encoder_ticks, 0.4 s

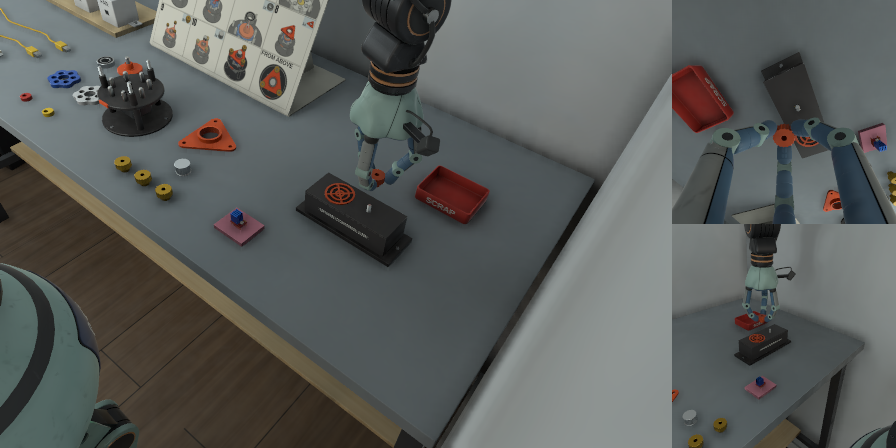R joints 14 37 95 2 43 -148, 519 -134 100, 1 0 -100, -67 74 0, 20, tips 0 -18 147, 16 8 146, -15 10 146. Torso joints 321. Base. Camera 65 -444 565, 53 44 -73, 69 -72 7
2212,2472,3132,2065,2541,366,20,0,-18,147,16,8,146,-15,10,146,321,0,0,2048

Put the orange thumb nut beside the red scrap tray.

2170,2544,3005,2063,2593,798,5,0,-9,143,5,3,141,-5,2,141,321,0,0,2048
